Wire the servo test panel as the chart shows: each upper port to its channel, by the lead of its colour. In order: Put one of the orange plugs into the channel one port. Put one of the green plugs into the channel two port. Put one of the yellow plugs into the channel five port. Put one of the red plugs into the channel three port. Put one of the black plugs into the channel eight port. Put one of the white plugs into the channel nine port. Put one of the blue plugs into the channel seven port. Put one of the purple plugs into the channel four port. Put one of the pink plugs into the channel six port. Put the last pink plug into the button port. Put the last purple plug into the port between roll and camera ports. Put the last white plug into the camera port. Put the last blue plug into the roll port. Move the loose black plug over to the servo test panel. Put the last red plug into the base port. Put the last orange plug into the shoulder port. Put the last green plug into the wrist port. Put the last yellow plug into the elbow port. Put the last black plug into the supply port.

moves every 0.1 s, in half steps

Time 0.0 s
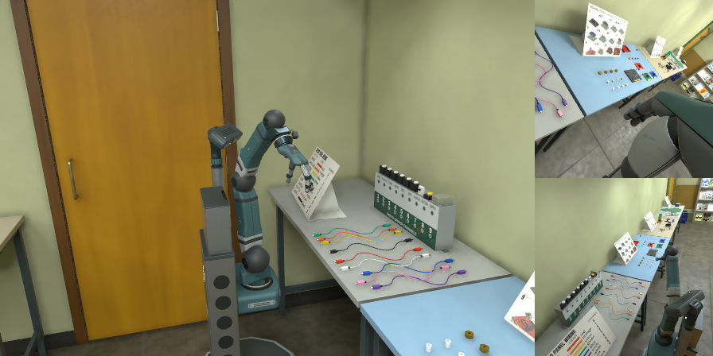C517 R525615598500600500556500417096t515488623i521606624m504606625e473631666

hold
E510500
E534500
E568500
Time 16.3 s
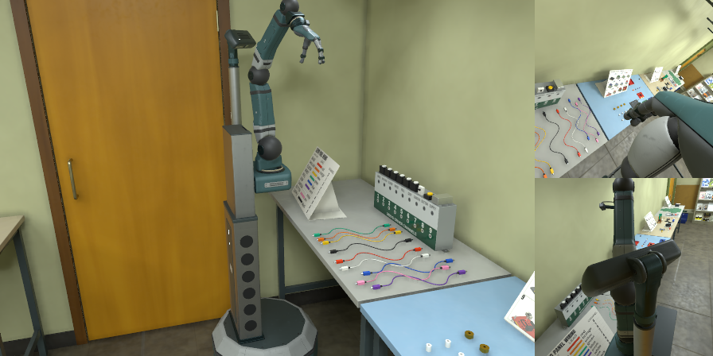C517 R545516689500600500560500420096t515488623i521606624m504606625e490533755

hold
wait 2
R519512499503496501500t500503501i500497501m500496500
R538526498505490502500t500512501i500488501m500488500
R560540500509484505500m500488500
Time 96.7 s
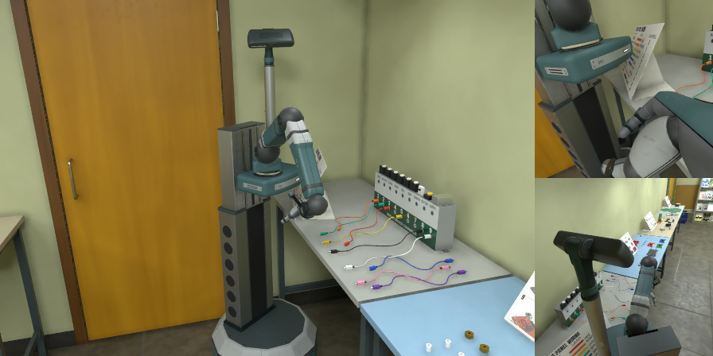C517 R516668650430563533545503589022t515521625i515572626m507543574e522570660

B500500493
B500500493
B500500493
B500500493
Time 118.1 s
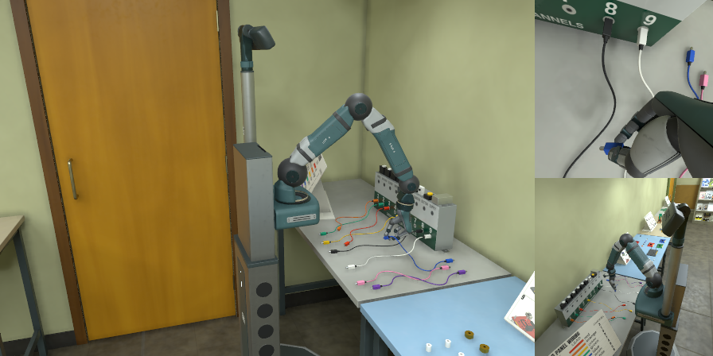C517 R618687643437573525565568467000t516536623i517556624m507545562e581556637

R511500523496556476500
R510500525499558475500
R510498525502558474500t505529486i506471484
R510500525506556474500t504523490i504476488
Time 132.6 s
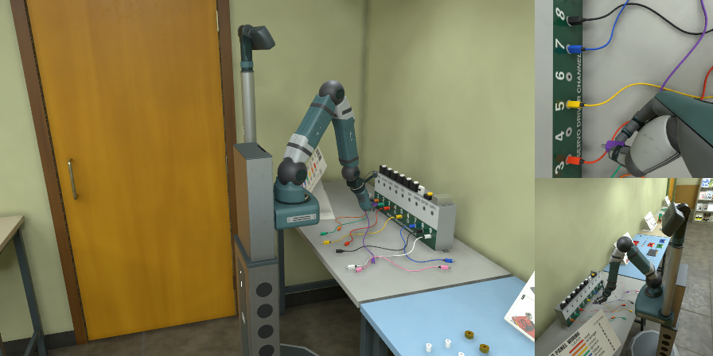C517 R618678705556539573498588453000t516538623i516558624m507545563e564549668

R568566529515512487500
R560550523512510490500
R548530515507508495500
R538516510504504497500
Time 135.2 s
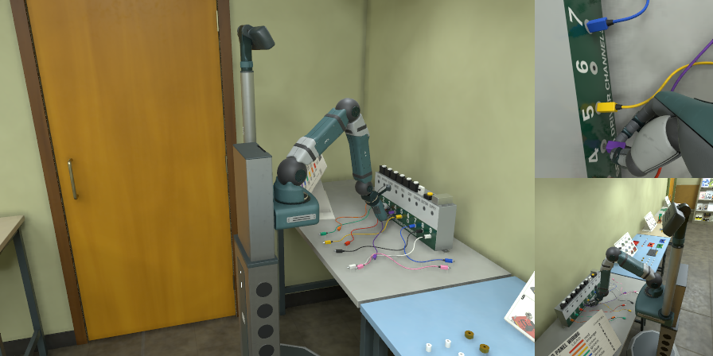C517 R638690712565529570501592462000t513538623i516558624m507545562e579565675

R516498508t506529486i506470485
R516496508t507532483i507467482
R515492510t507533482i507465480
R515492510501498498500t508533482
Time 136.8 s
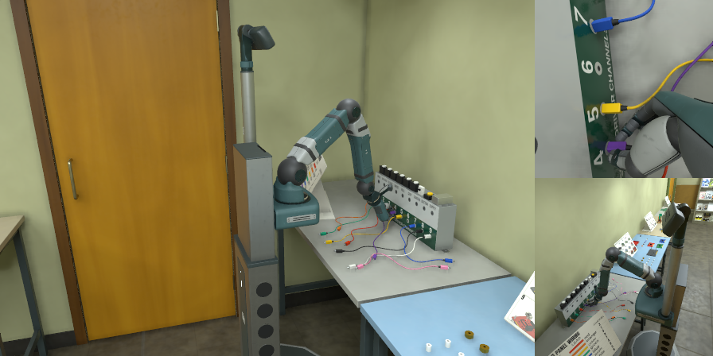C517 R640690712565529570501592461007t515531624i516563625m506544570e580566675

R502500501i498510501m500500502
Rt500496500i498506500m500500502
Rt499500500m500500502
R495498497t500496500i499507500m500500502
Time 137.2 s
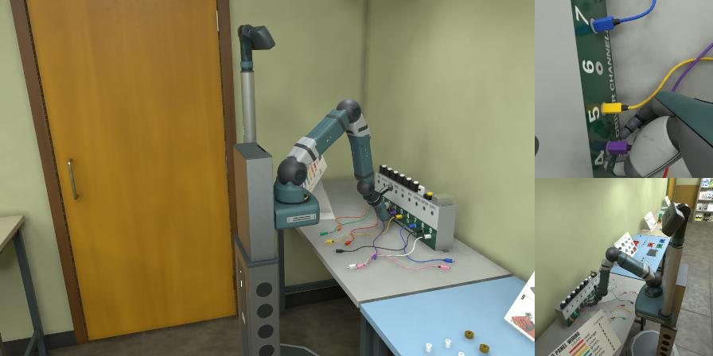C517 R640690712565529570501592461018t515525624i514571625m506544572e580566675

R483492485t500496500m500500502
R470482467498500499500i500506500m500500502
R461470445493498501500i501501500m500500502
R461458429487498503500i501497500
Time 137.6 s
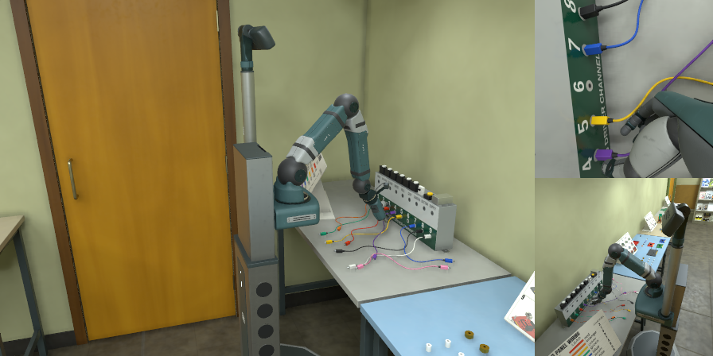C517 R633685703564532570501590457024t515521624i515577626m506543574e577560671

R470452420483496503500i501496500
R479450416478492505500i500496500
R487448413477492506500i500498500
R495450411477492506500
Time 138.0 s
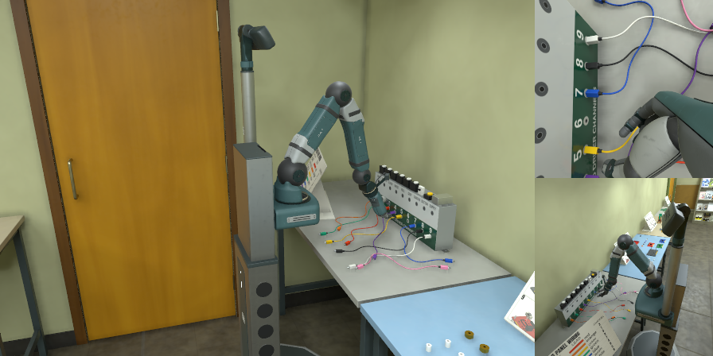C517 R628675685559545567501583444022t515521624i515573626m506543574e567547658

R502454407477490506500
R508458403476490504500
R513462402478488500500
R517466399479488496500
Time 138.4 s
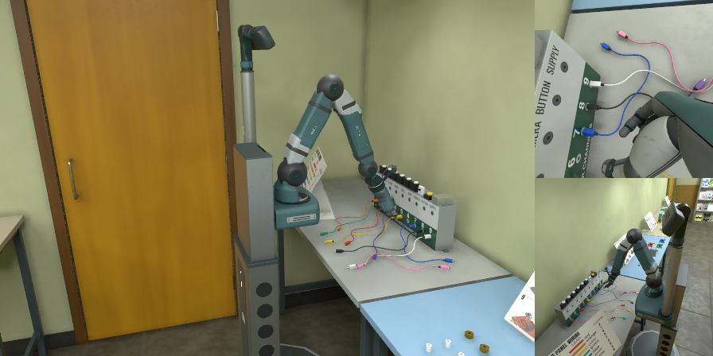C517 R629666665553556563505572431022t515521624i515573626m506543574e558540646

R520474398479490492500
R524480398479488488500
R527486397478488482500
R531490397475490479500
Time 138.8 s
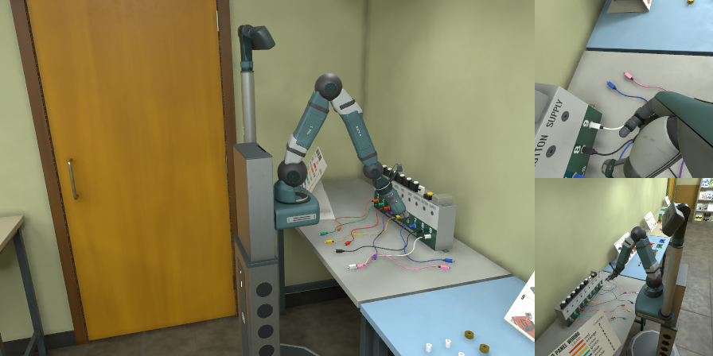C517 R634662644554561558519559421022t515521624i515573626m506543574e555538639

R536498397472490475500
R539504399471492472500
R544512403470492471500
R546520407467494472500
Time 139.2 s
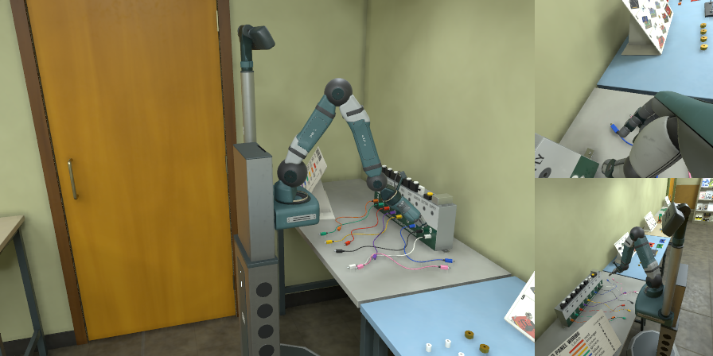C517 R644664624562561549534535413022t515521624i515573626m506543574e563542631

R549530410468496475500
R547536419471498477500
R540544433476498481500
R529546450482500487500
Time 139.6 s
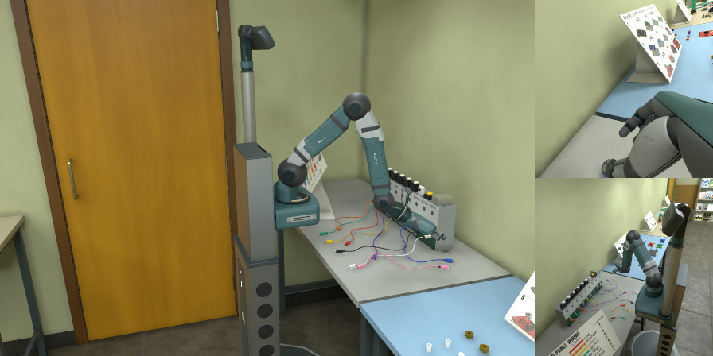C517 R653672609570560539540512409022t515521624i515573626m506543574e577554622

R518540469490500493500
R508530484
R502516492
hold
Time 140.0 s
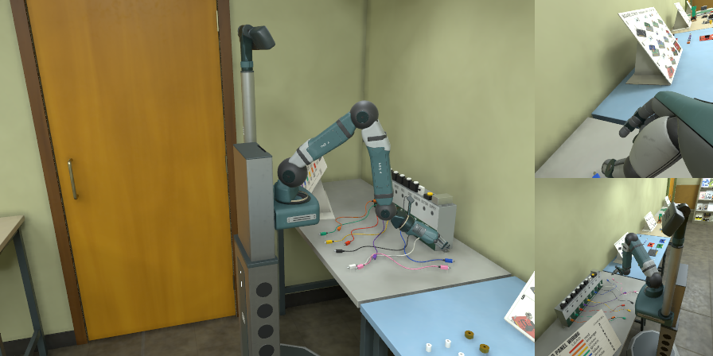C517 R655677606571560537540509409022t515521624i515573626m506543574e583561619

hold
hold
R487514498497500496500
R473532496496502494500
R462554495493502487500
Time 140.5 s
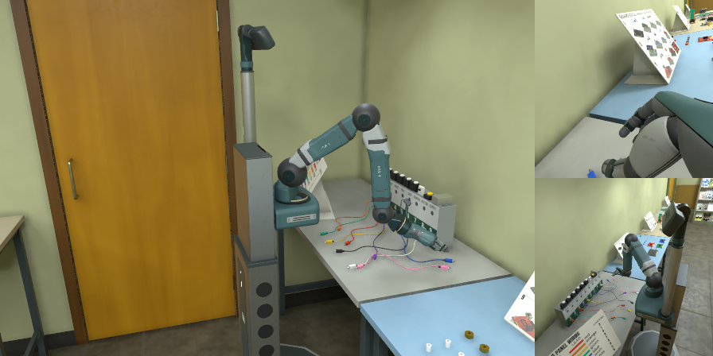C517 R652681605573559535539506408022t515521624i515573626m506543574e586564617

R457568496490502484500
R463570497491502487500
R476562499492500489500
R487548500495500493500
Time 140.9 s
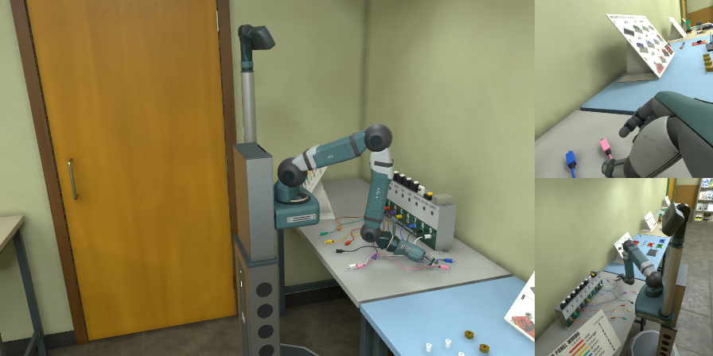C517 R645695604579553531539496408022t515521624i515573626m506543574e595582612

R494534499
R496522498
R499514497
R504508493499500502500
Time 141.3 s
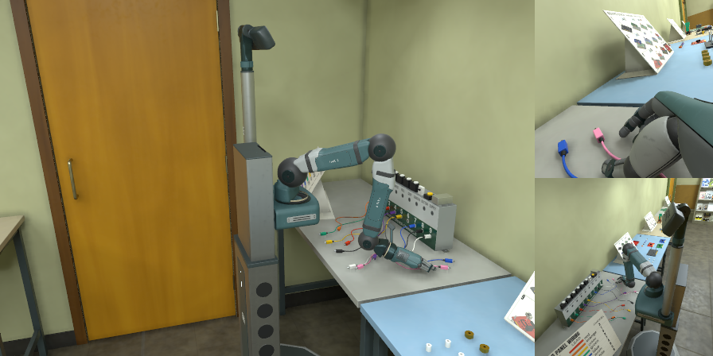C517 R644700604579553530539495408022t515521624i515573626m506543574e598589611

R505502485497500505500
R508498475496502509500
R512498468494500513500t497500500
R512498466493500514500
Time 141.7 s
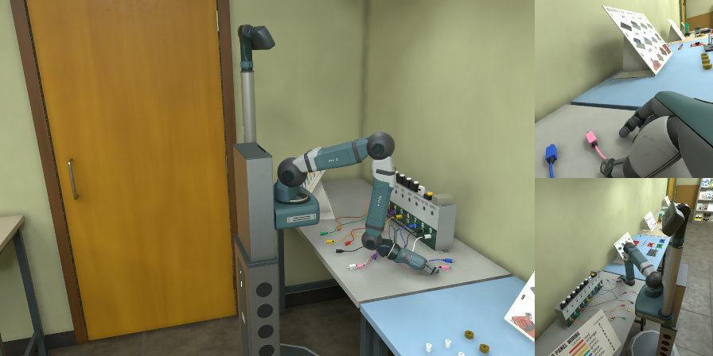C517 R646700599576558528538494408023t517520624i515573626m506543574e596586609

R513498464493500514500t497501500
R511498470494500513500t496501500
R507500477496500509500
R501500494t496502500
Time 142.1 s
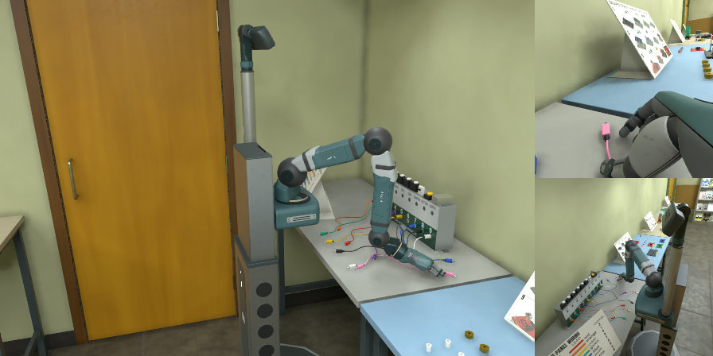C517 R648700593571566526539494408024t517520625i515573626m506543574e593582607

R496498507499498502500
R497492510t496502499
R500484509500498500500t496500499
R508478515505500498500t500499500
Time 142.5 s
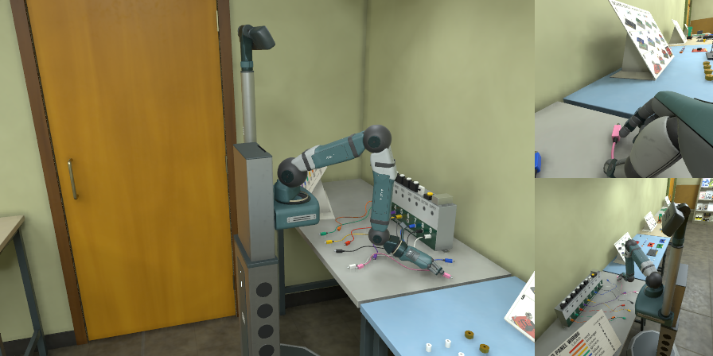C517 R648698595570566526540494409021t513523624i515573626m506543574e592579609

R513476524513502497500t502498500
R518482531518502495500
R521488535520504496500
R518494531517502497500
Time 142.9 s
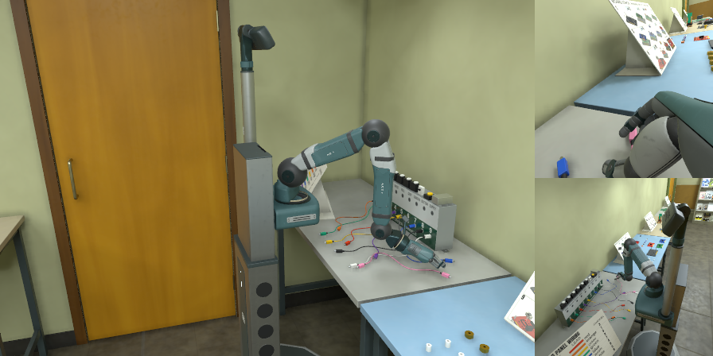C517 R652694601572561533538504408023t515521624i515573626m506543574e592576613

R511500523510500498500
R504502513
R502502505
hold
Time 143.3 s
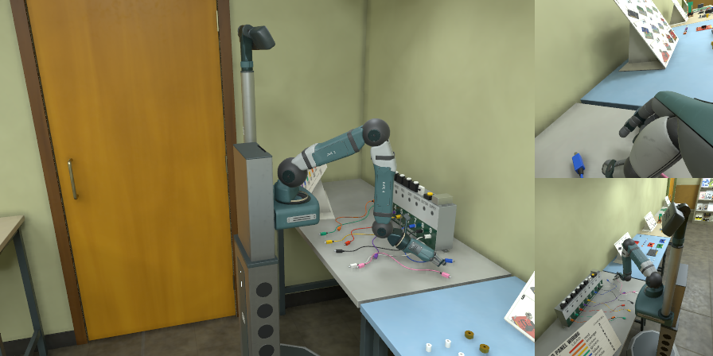C517 R653694605573559536538508408023t515521624i515573626m506543574e593576615

hold
R490498488500504500500
R481494475500506500500
R472492466500510500500
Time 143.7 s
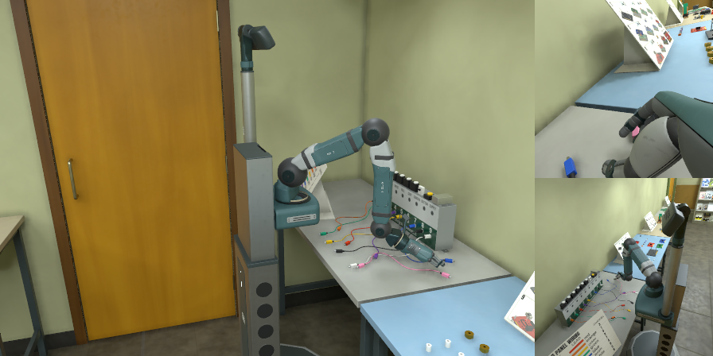C517 R650693601574559533536508407023t515521624i515573626m506543574e592575613

R470492462500510500500
R472494466500510500500
R479496474500508500500
R489498486
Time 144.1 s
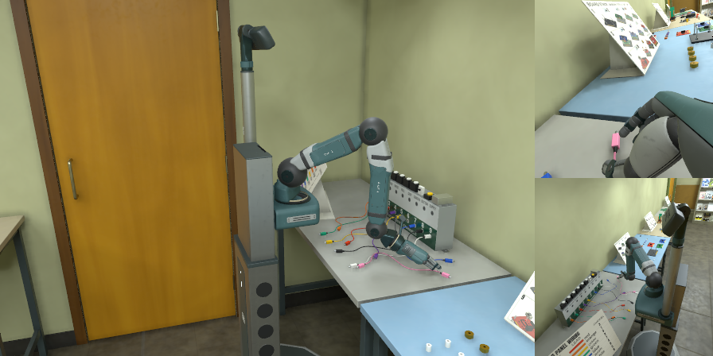C517 R645692595576559529530509405023t515521624i515573626m506543574e589574609

hold
hold
hold
R512498499497498501500
R523496498492494503500
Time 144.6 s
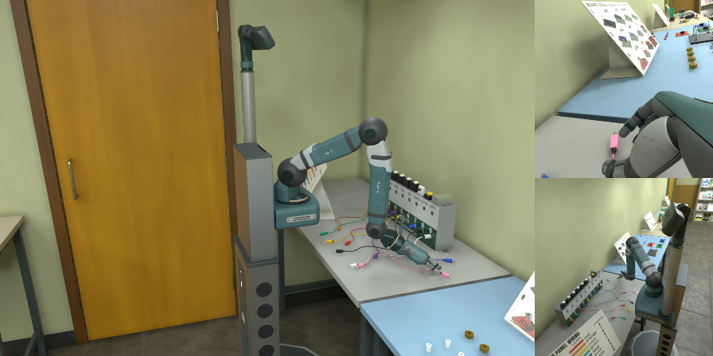C517 R646692594575559529530508405023t515521624i515573626m506543574e589573609

R521496499480486508500
R512496499468478515500
R506496501459472520500
R506496501454468522500
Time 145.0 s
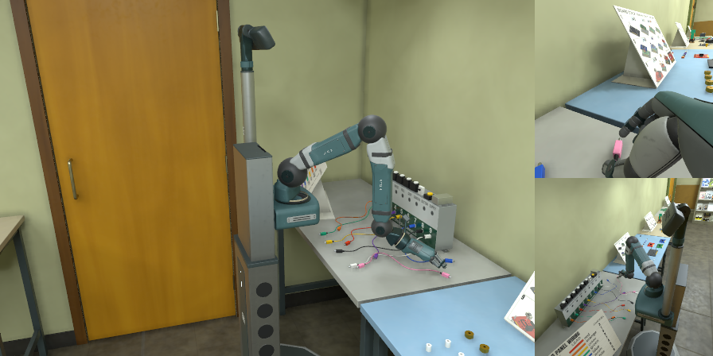C517 R649692594564572525545491411023t515521624i515573626m506543574e588571610

R507498504451466522500
R507498504452464521500
R506496505452464521500
R506496505452464521500
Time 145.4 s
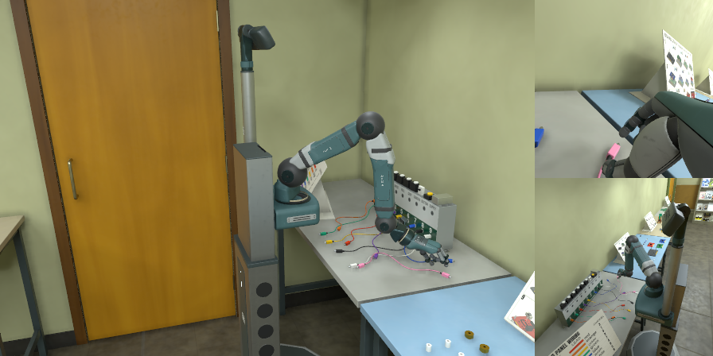C517 R649692594546588510569471434023t515521624i515573626m506543574e587569612

R506500505454464522500
R506500505454464520500
R505500507453464519500
R505500507453464519500
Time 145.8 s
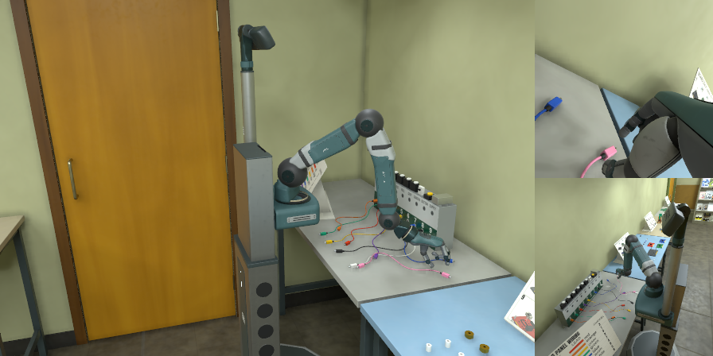C517 R650692594533594487588465468023t515521624i515573626m506543574e587567614

R505500507453464519500
R504500506453462519500
R502502505454464517500
R502504505454464517500
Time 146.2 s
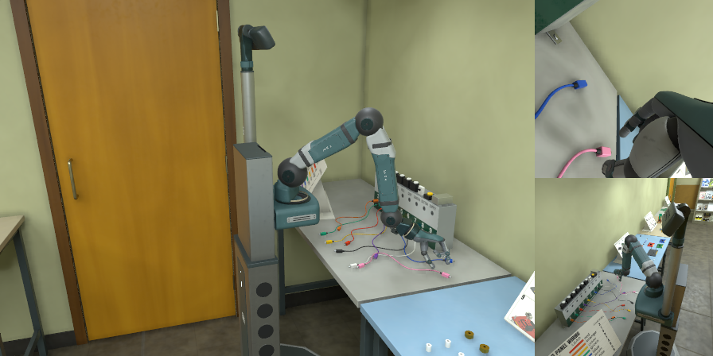C517 R651692594527589462596473505023t515521624i515573626m506543574e587566616

R504504506452462516500
R504504504452462516500
R503504504454466515500
R501504503460470513500
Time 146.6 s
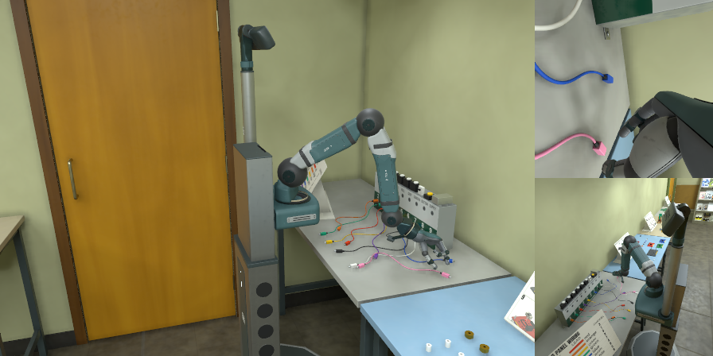C517 R652692594531574441592493538023t515521624i515573626m506543574e588568618

R504506502473478509500
R506508501487488504500
R504506500495496502500
hold
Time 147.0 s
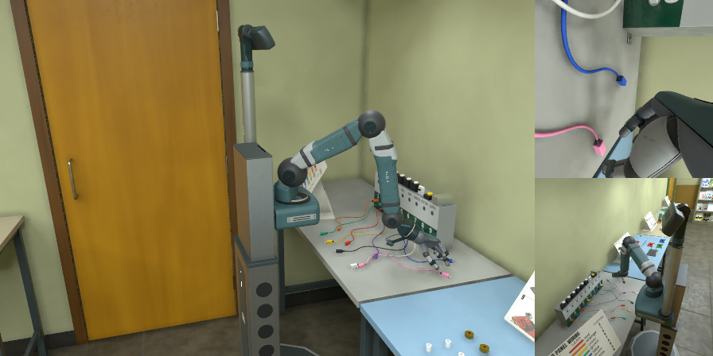C517 R653694594534567434588503548023t515521624i515573626m506543574e590569619

R500500500500500500500
hold
R503502499t500505500i500494500
R503512495
R505522489498500499500i500494500
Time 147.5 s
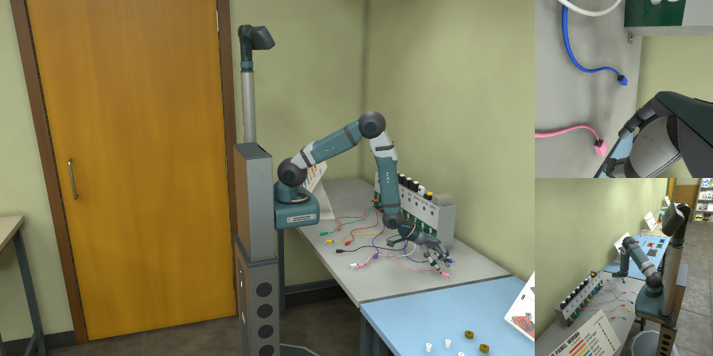C517 R653695594534567434588503548018t515524624i515569626m506543574e590570618

R505526489498500499500t500504500i500495499
R503526495t500503500i500495500
R501522498t500503500
R500514500t500504500
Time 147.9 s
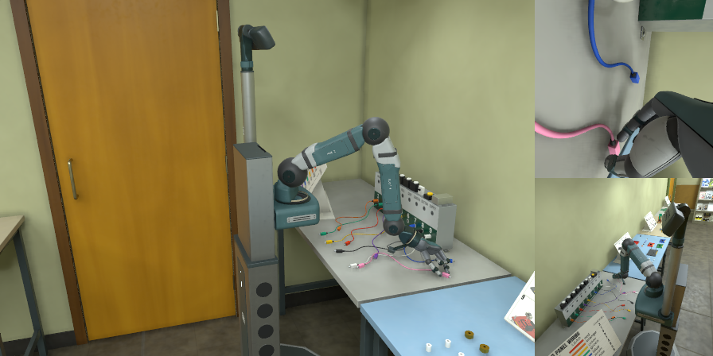C517 R654700592534566433588503548011t515527624i515564626m506543574e593575617

R500508500t500503500i500496499
R498504499500500500500t501513497i502486496m500500498
Rt502521493i504478492m500500497
Rt502520493i504478492m500500497
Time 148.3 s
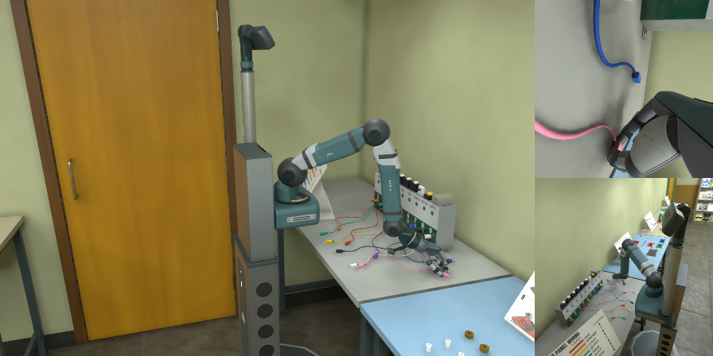C517 R654700592535566433588502548000t515535623i516557624m506544573e594576617

Rt503528486i506471484m500500497
Rt504532483i507467480m500500497
Rt504532484i507466480m500500497
Rm500500497
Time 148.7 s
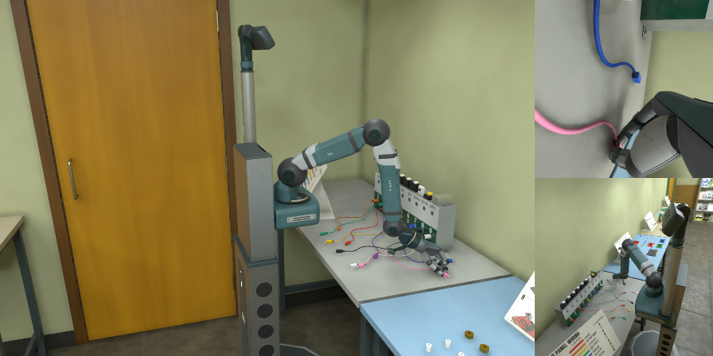C517 R654700592535566433588502548000t515537622i516557624m506544569e594576617

Rm500500497
Rm500500497
hold
R500494500t505532483m500500497
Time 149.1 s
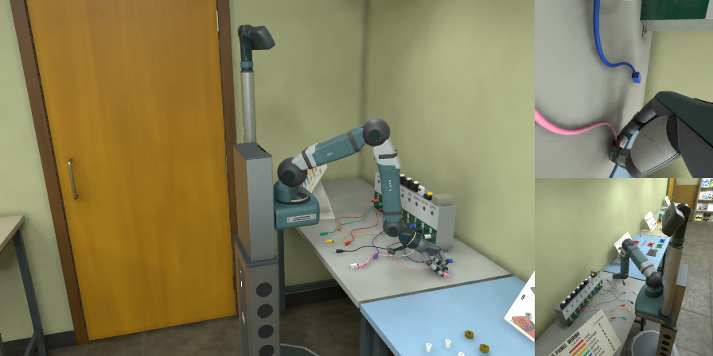C517 R654700592535566433588503548000t515537623i516557624m507544566e594576617

R500484500
R501466498t505530485i507468482m500501497
R501448498498500504500t503523490i505474487
R502428496498498508500t503516494i504481492m500501498
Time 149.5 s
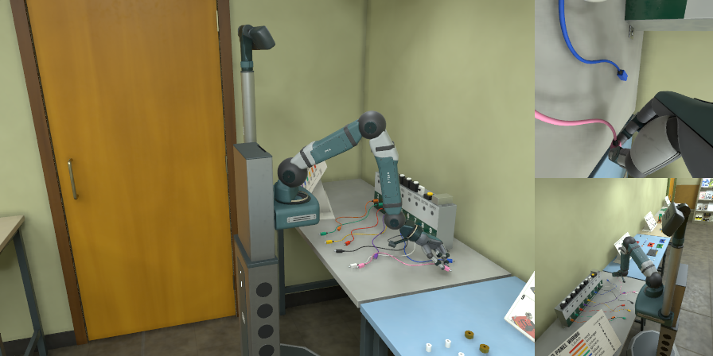C517 R654692592534566433587505548000t515536623i517557625m507545563e590570618

R504408496498496513500t502512496i503484494
R505396494498496517500t502514495i500482492
R506392492498496517500t505518493i496479490
R506392492497494519500t507523490i502475487
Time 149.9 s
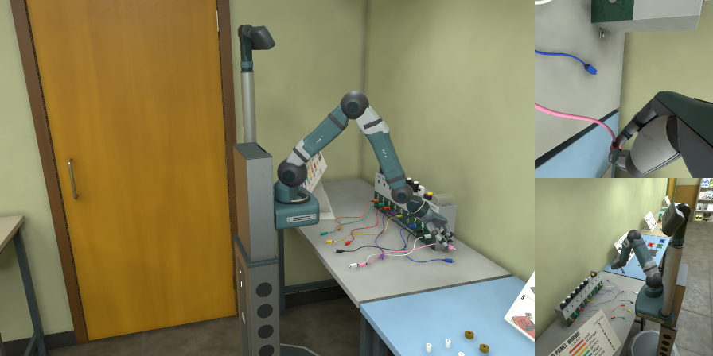C517 R655669591528569433584516551000t515535623i516556624m507545562e576552622

R506394492496492521500t507528488i506473486m500500501
R506394492496492521500t506531485i507470483
R506392492498492521500t505534482i508467480
R504392496498490521500i507467480
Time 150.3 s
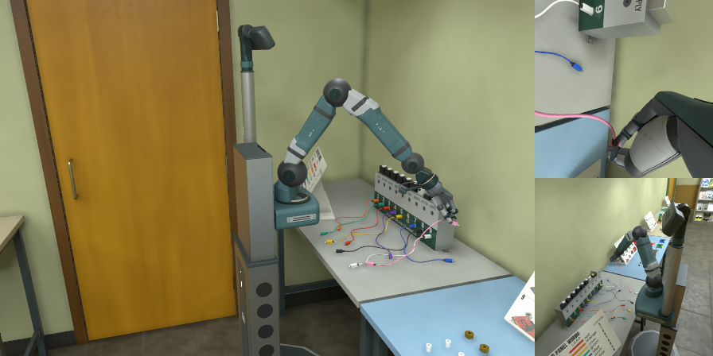C517 R656646589522571433577530556000t517536623i516556624m507545563e561542626

R502394501496488521500
R492402516496484521500t504533483
R478418536496482521500
R463458562496476518500
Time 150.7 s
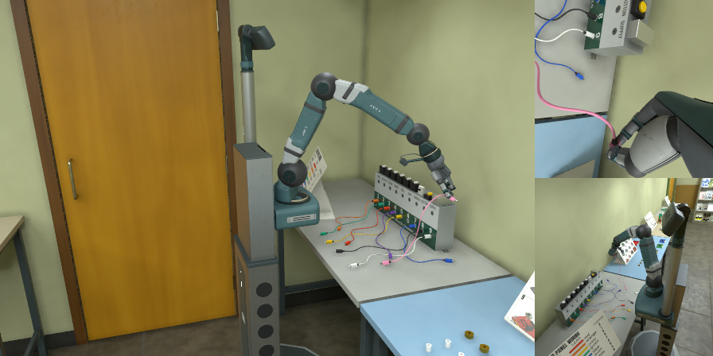C517 R652626595520572433564542564000t517536623i516556624m507545563e551537630

R453496581496472518500
R452522588495470515500
R452536588494468513500
R454544589493466510500
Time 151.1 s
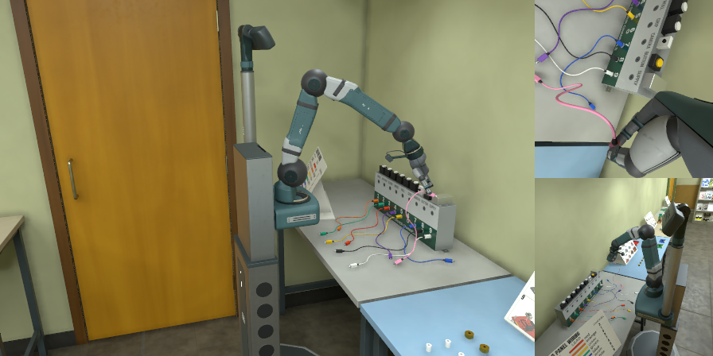C517 R642631614528571435543551575000t517536623i516556624m507545563e543534635

R455548590494466508500
R455550590493466505500
R457552590494464504500
R460554590493464501500
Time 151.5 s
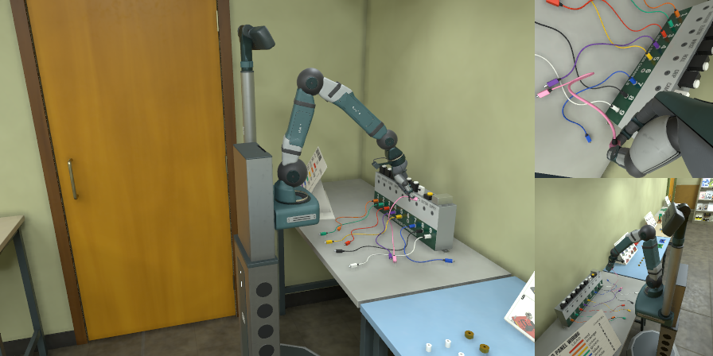C517 R633642632543568441520556580000t517536623i516556624m507545563e539533639

R462556590494462499500
R463558591493462496500
R466560590494462495500t503533483i507466479
R471564590495464493500
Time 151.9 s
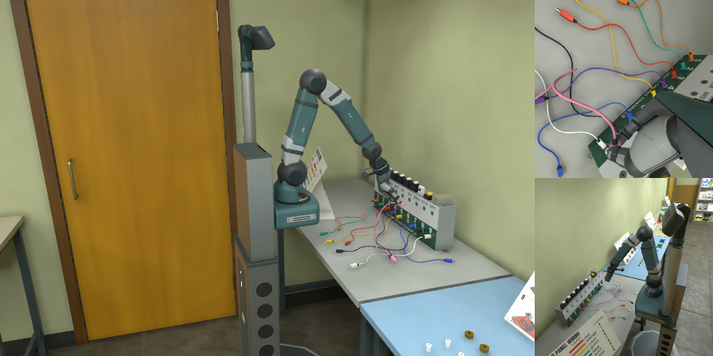C517 R626655651560564452499561580000t517536623i516556624m507545563e542534642

R476566589496464491500
R481570587496466491500
R489574584498468490500
R503578580498470490500
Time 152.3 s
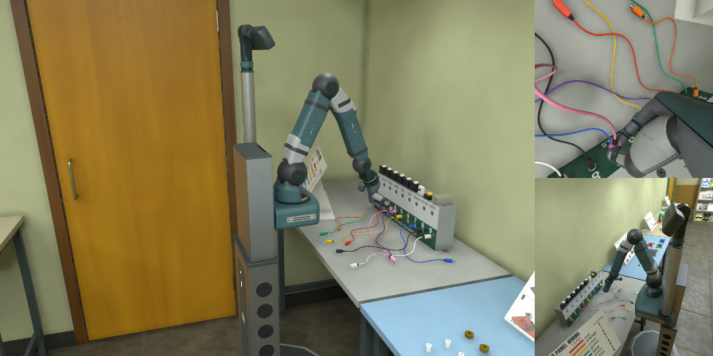C517 R624670668574558467484564576000t517536623i516556624m507545563e554538650

R515580577498474490500
R530578571498478490500
R543572562499484493500
R551556550499490493500
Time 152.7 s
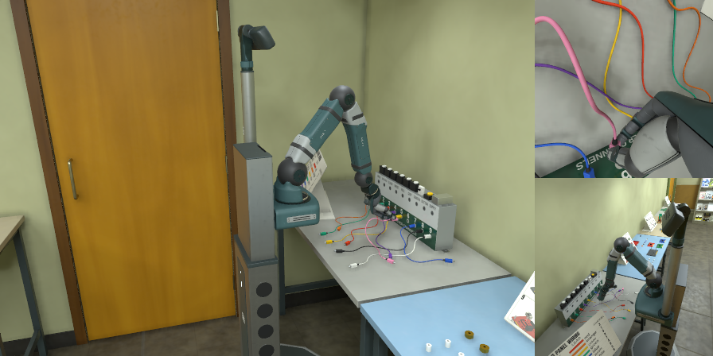C517 R632686682582553477477566572000t517536623i516556624m507545563e571551662

R551538537500494496500
R539520524
R529508514501500498500
R514502507t502530485i507468481
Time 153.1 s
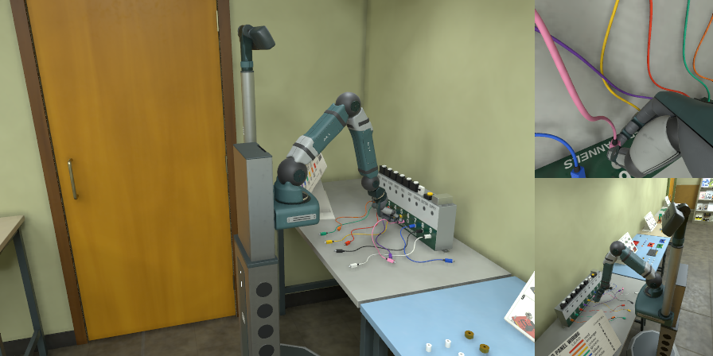C517 R640689686583551478477566571000t517536623i516556624m507545563e578558666

Rt501523490i505474487m500500499
Rt500516494i504481491m500501498
Rt500513496i503485494m500501499
hold
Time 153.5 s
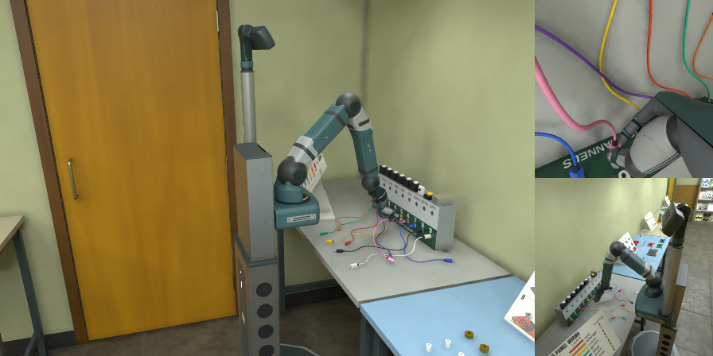C517 R640689686583551478477566571001t516535623i516556625m507546561e578558666

Rt500514495m500499501
hold
hold
hold
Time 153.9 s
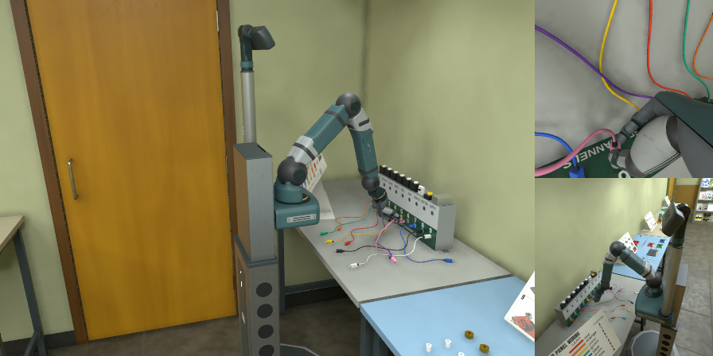C517 R640689686583551478477566571000t514535623i517556625m507545562e578558666

hold
R504500500
R508498502t503514495
R511498501
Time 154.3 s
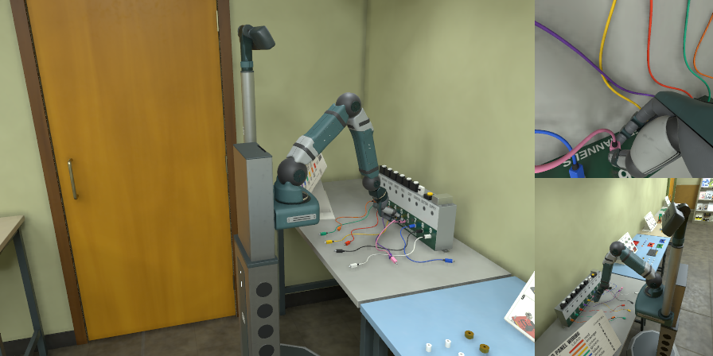C517 R642689686583551478478566571001t514535623i517556625m507545562e578559666

R513498502
R512500504
R511502505
R511502505
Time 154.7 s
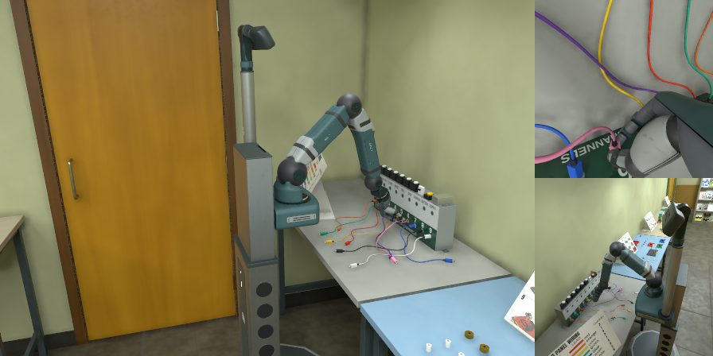C517 R644689687583551478478567571001t515535623i518556625m507545562e579559666

R512502504t503518493i502481491
R514502503t503522491i503477489
R517500502498498499500t503526489i503474486
R517500502t503529486i502471483
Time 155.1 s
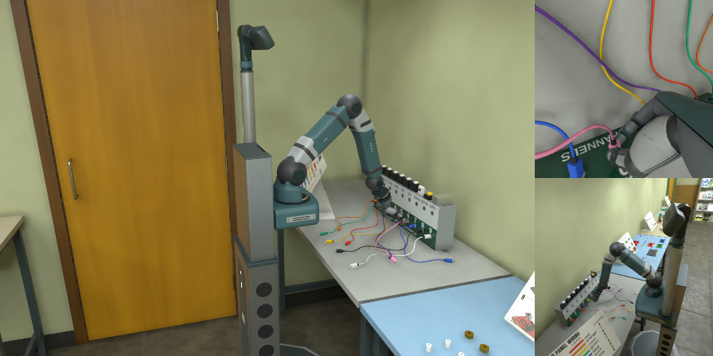C517 R644690687583551478477567570000t517535623i517556624m507545562e579560666

R519498503t504532484i505468481
R520496501t504534482i506467480
R521494502t503534482
R521498504
